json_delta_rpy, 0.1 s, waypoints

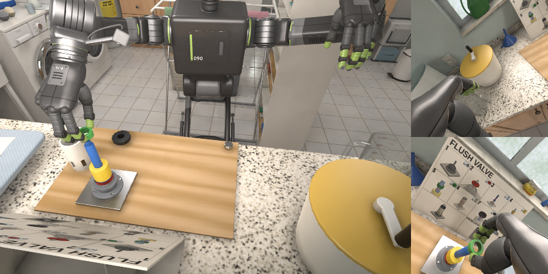R 645 -253 218, 0 0 -100, 98 -17 0, 24, tips 16 26 124, 24 65 125, 6 65 125, -10 43 56, -22 42 51. L 430 319 306, 0 0 -100, -100 0 0, 96, tips 15 12 123, 21 -106 124, 4 -106 125, -13 -107 122, -28 -104 102. Camera 1012 11 555, -73 -1 -68, -3 100 1

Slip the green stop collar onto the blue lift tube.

{"right": {"position": {"x": 1.4, "y": -1.3, "z": -18.1}, "rotation": {"roll": 0.8, "pitch": -0.3, "yaw": -0.1}, "grip": 0.10, "thumb": {"thumb_x": 1.3, "thumb_y": 16.4, "thumb_z": -4.6}, "index": {"index_x": -1.4, "index_y": -8.3, "index_z": -2.2}, "middle": {"middle_x": -0.6, "middle_y": -8.4, "middle_z": -3.0}, "ring": {"ring_x": -0.3, "ring_y": -0.6, "ring_z": 0.2}, "little": {"little_x": 0.4, "little_y": 0.0, "little_z": -0.1}}, "left": {"position": {"x": 0.2, "y": -0.2, "z": 0.0}, "rotation": {"roll": 0.0, "pitch": -0.1, "yaw": 0.0}}}
